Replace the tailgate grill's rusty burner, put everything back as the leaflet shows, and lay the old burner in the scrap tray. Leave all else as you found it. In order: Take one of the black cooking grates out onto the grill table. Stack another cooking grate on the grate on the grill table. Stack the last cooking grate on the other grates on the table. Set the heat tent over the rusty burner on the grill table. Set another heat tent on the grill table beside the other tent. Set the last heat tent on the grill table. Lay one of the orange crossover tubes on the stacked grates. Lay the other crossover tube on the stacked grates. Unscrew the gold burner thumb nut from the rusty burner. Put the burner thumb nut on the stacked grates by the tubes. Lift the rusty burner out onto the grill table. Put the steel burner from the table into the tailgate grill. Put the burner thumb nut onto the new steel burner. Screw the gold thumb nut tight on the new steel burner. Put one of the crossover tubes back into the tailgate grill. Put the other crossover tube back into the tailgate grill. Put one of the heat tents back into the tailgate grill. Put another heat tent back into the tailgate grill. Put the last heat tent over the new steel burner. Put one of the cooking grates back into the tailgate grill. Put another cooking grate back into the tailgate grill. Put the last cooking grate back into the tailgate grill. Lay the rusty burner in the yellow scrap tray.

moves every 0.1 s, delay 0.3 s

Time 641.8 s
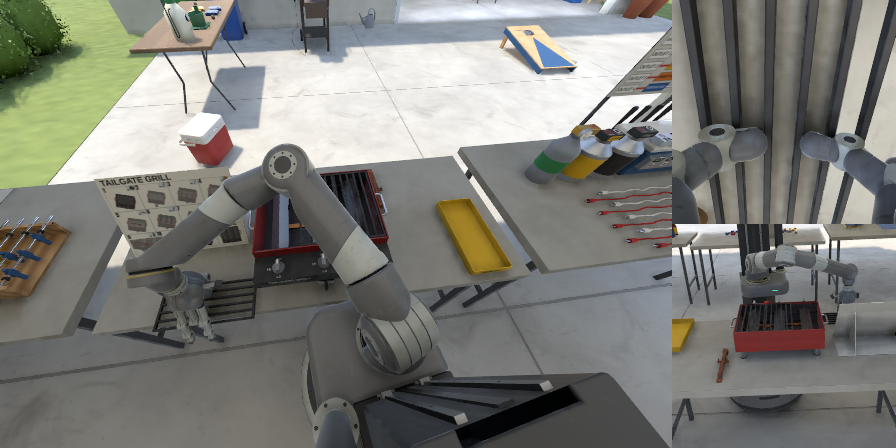C556 R392693302500600501512501401025t500475658i530605671m500523660r470605672e474588343 E485555

Ri500497501
Rr500497501
Ri500497501r500496502
Ri500496501
R500502499
R500501499
R500500499
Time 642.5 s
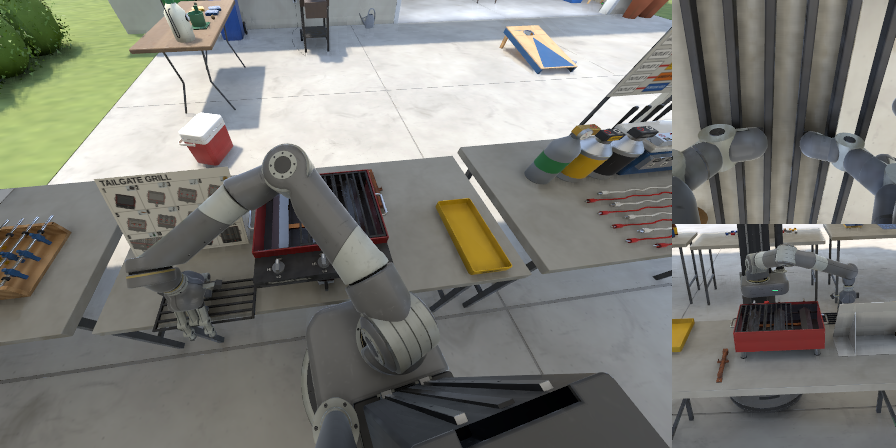C556 R392693302500600501512501401025t500475658i530598675m500523660r470596676e474588343 E485555

hold
R500499499
hold
R500498499
R500497499
R500496499
R500495499
R500494499
R500493500
R500492500t500522485m500467477
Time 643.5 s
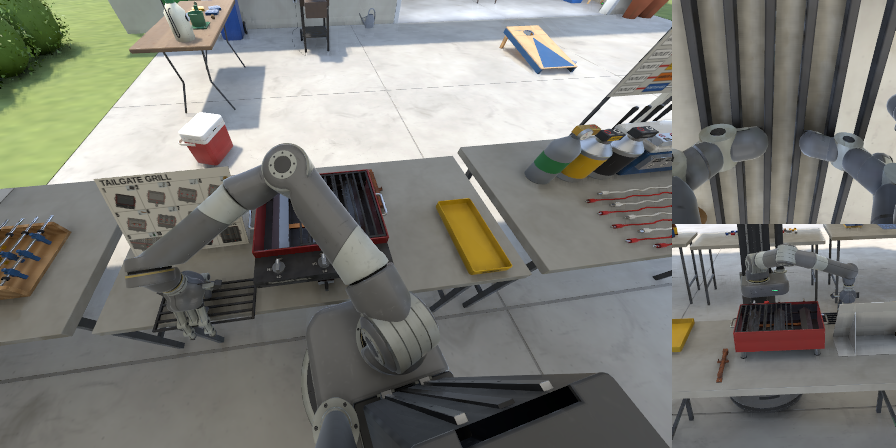C556 R392693302500600501512500401025t500475659i530594676m500523661r470594677e475587343 E485555

R500491500
R500491500
R501488501
R500488501
R500489500
